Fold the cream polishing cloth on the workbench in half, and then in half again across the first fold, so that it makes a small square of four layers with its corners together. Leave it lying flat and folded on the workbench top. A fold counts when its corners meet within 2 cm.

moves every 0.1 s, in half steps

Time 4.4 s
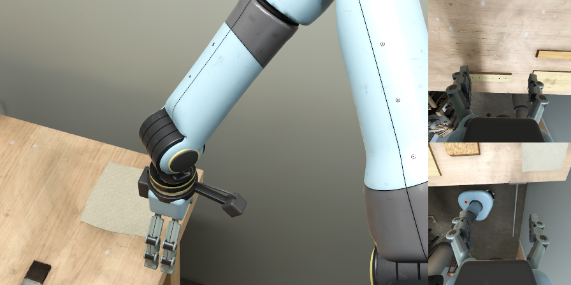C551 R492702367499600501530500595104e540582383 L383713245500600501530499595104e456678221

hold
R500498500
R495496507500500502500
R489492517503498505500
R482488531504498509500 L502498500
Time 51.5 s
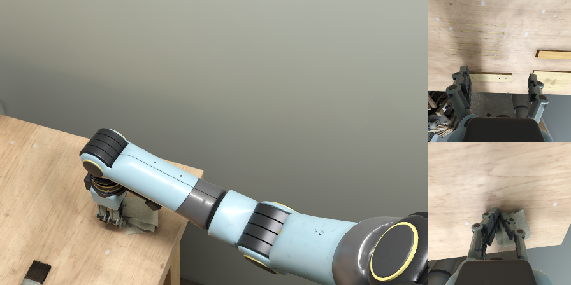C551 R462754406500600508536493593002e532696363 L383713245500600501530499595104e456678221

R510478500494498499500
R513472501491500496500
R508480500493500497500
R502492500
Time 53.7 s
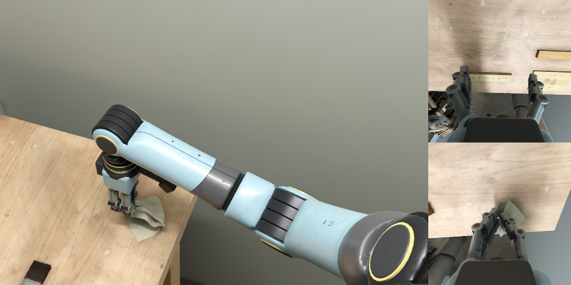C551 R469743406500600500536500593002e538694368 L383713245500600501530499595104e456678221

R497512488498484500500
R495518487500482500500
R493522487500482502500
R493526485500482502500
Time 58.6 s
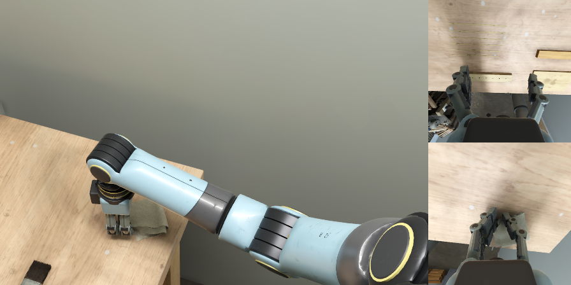C551 R465754402500600504505496600006e536698362 L383713245500600501530499595104e456678221

hold
R500504498500500500497
hold
R502504498500500500505
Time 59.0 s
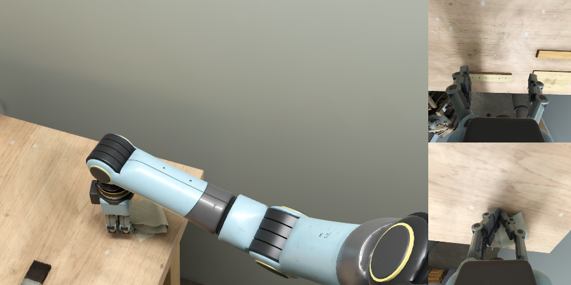C551 R465754402500600504505496600002e536699362 L383713245500600501530499595104e456678221

hold
hold
hold
hold
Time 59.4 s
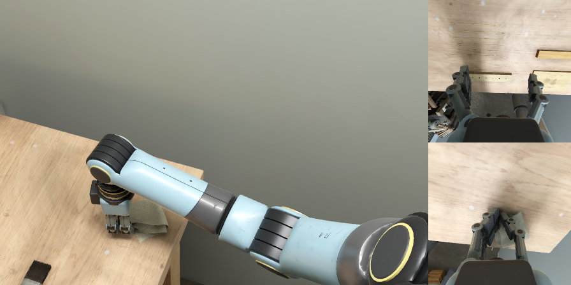C551 R465754402499600504505496600005e536699362 L383713245500600501530499595104e456678221

hold
R502504500498500498497
hold
hold
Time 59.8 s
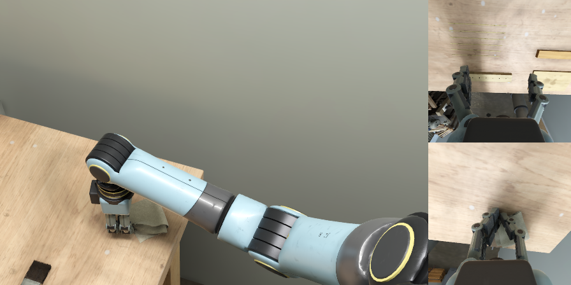C551 R465754402500600504505496600002e536698362 L383713245500600501530499595104e456678221

hold
hold
R502496500
R506486499498500500510
R508478498496500501500
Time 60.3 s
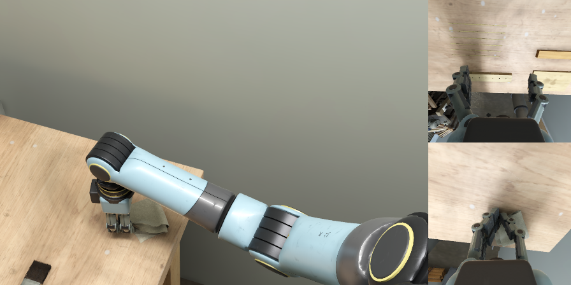C551 R466753402500600503505497600005e536698363 L383714245500600501530499595104e456678221

R509474496492500502497
R507482496494500499494
hold
hold
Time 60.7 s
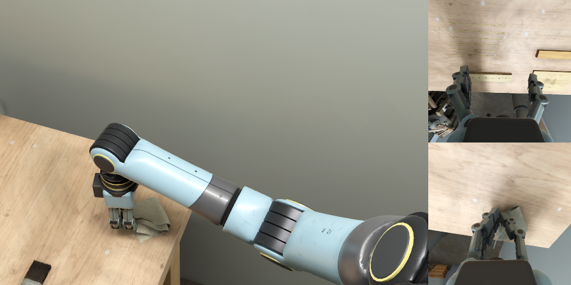C551 R467750401500600500505500600003e538697364 L383713245500600501530499595104e456678221

hold
hold
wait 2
R500500500500500500495
hold
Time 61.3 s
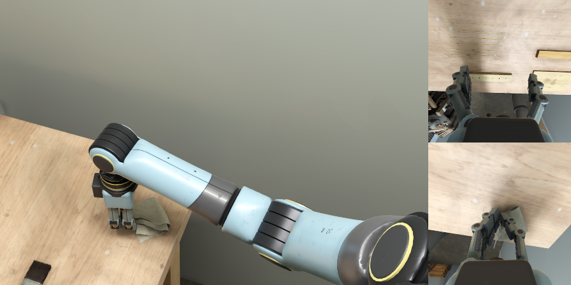C551 R467750401500600500505500600003e537697364 L383713245500600501530499595104e456678221

hold
hold
hold
hold
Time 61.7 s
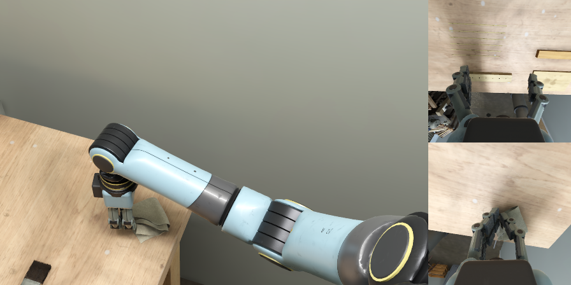C551 R467750401500600500505500600002e537697364 L383713245500600501530499595104e456678221

R503496497500496502500
R508492492500488502500
R512490489500480500500
R514494489500476500500
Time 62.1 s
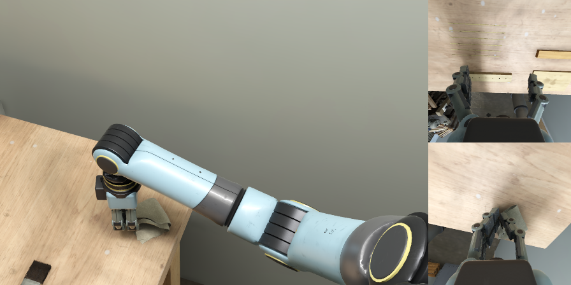C551 R469749400500600500495500600002e540698365 L383713245500600501530499595104e456678221

R516500490500474500500
R516506488500474500500
R512506491500480500500
R505504495
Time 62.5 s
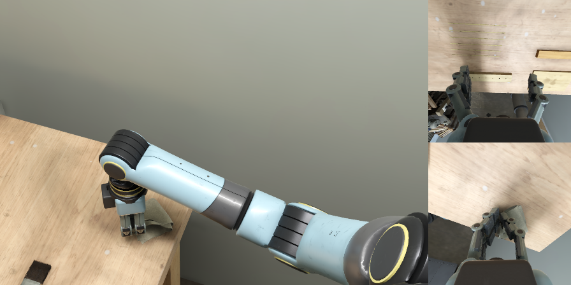C551 R471750398499600500480500598002e543699364 L383713245500600501530499595104e456678221

R502500500
hold
hold
R502506498508500500500
R501512496519500502500
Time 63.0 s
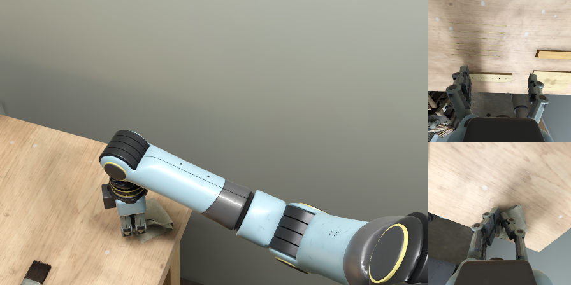C551 R471750398499600502480498598002e544700364 L383713245500600501530499595104e456678221

R501514494524500505500
R501510494522500505500
R502506498515500503500
R502502500506500501518
